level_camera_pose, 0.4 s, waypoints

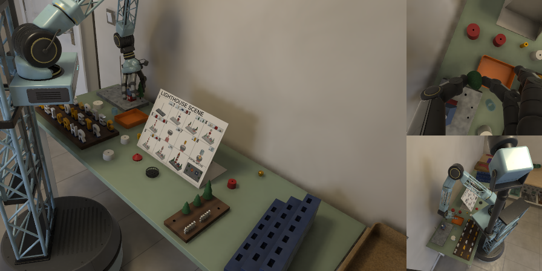R -284 804 1676, 30 94 -19, -42 -5 -91, 24, tips 0 -24 176, 30 94 176, 0 23 178, -30 98 175. Base. Camera 951, 4 54 84, 100 -8 0
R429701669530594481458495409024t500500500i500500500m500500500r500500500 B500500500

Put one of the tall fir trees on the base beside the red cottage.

R427710693531594486468496405009t500506498m500491497
